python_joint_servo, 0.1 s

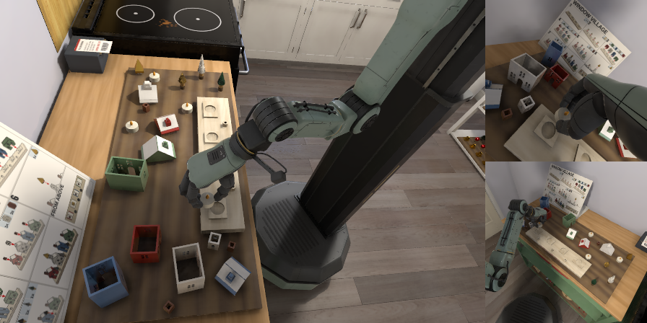R joints -5 3 112 -12 -79 18, 586 21 95, 1 0 -100, 97 -25 1, 28, tips 20 31 149, 31 77 150, 8 78 150, -14 52 67. Torso joints 755. Base. Camera 765 324 695, -41 -47 -78, -86 49 15
arm.servo_j([-0.088, 0.046, 1.958, -0.210, -1.384, 0.313])
arm.gripper.move(0.028)
arm.move_thumb(0.020, 0.031, 0.149)
arm.move_index(0.031, 0.077, 0.150)
arm.move_middle(0.008, 0.078, 0.150)
arm.move_ring(-0.014, 0.052, 0.067)
torso.move(0.755)
base.move(0.000, 0.000, 0.000)

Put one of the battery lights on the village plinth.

arm.servo_j([-0.119, -0.006, 1.995, -0.226, -1.380, 0.343])
arm.gripper.move(0.013)
arm.move_thumb(0.021, 0.041, 0.146)
arm.move_index(0.030, 0.071, 0.148)
arm.move_middle(0.008, 0.074, 0.148)
